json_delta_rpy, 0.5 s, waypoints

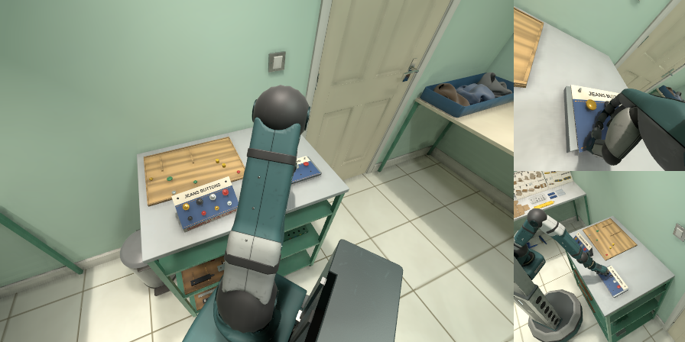R 213 -511 22, 7 1 -100, 16 -99 0, 5, tips 18 32 106, 18 60 108, 6 44 69. Base. Head -60 46. Camera -20 103 748, 35 -60 -72, -87 -50 0

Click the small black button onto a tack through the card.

{"arm": {"position": {"x": -0.1, "y": 0.1, "z": -4.9}, "grip": 0.03, "thumb": {"thumb_x": -0.1, "thumb_y": 1.0, "thumb_z": -0.7}, "index": {"index_x": 0.0, "index_y": -2.8, "index_z": -1.2}, "middle": {"middle_x": -0.1, "middle_y": 0.0, "middle_z": 0.7}}, "base": {"forward": -0.3, "left": 0.0, "turn_left": 0.0}}
